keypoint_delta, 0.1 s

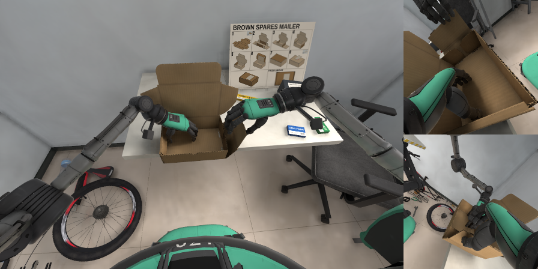R 122 397 309, -39 92 -4, -92 -39 -8, 46, tips 15 16 124, 21 77 125, 4 77 125, -12 78 122, -27 79 110. L -77 519 360, 1 100 1, -99 1 -15, 79, tips 15 0 124, 21 -93 126, 4 -94 125, -12 -95 122, -28 -94 107. Base. Head -5 48. Camera 535, 1 80 60, 100 -1 0

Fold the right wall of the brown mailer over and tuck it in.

R455487496509500502515510503t500502500i500501500m500500500l500500500 L498508500505500499496500497t500499500i500501500m500500501r500501500l500498500 B500500500
